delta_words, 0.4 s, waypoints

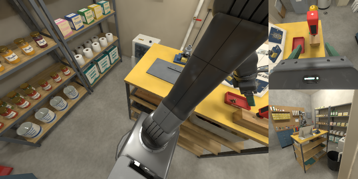R 551 417 261, 61 72 -33, -48 0 -88, 85. Base. Head 29 54. Camera 1518, 0 81 58, 100 0 0

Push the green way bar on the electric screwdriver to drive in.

R right 1 near 12 tipnear 1 cw 2 tipright 1 B500500500 E499499
